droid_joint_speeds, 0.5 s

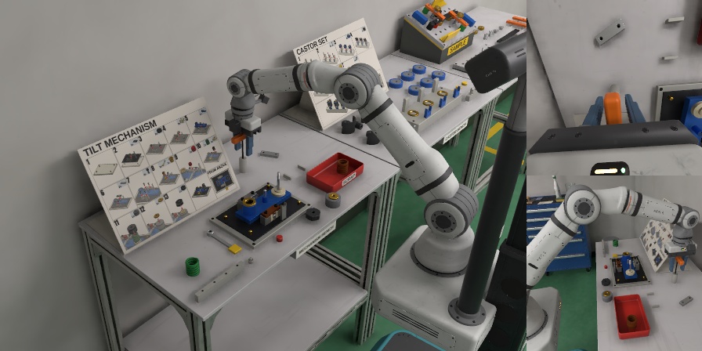R joints -5 42 68 0 70 -81, 715 55 83, 0 0 -100, -100 7 0, 39. Torso joints 404. Camera -320 1263 1081, 51 -64 -57, -78 -62 0

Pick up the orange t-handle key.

[0.00, 0.00, 0.00, 0.00, 0.00, 0.00, 1.00, 0.000]
